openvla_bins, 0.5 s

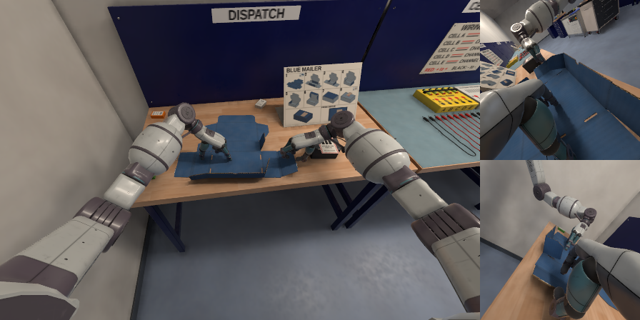R 225 -4 869, -29 62 73, -96 -19 -22, 19, tips 24 27 133, 26 80 132, 8 54 90. L -109 -12 904, 1 64 76, -100 -2 4, 76, tips 21 10 152, 22 -120 155, 9 -54 93. Base. Camera 695, 0 -65 -76

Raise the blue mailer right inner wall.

108 117 115 128 101 152 9 127 127 130 127 128 129 128 128 124 128 128 128 128 128 128 130 128 128 128 128 128 128 128 128 128 128 128 128
